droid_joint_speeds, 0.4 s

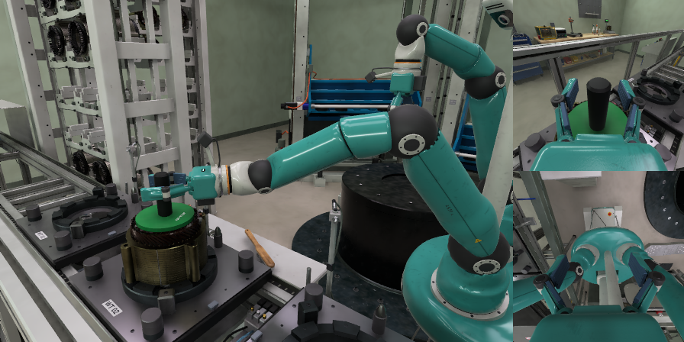R joints -58 25 63 -11 109 56, 300 54 1270, 0 0 -100, 0 -100 0, 96. L joints 28 20 92 -149 39 -43, 590 637 1190, 66 75 -4, 75 -66 -1, 67. Torso joints 536. Camera 32 948 1430, 62 -71 -33, -75 -66 0

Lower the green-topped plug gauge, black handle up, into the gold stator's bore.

[0.00, 0.00, 0.00, 0.00, 0.00, 0.00, 0.00, -0.26, -0.56, 0.67, 0.26, 0.22, -0.20, 0.30, 0.000]
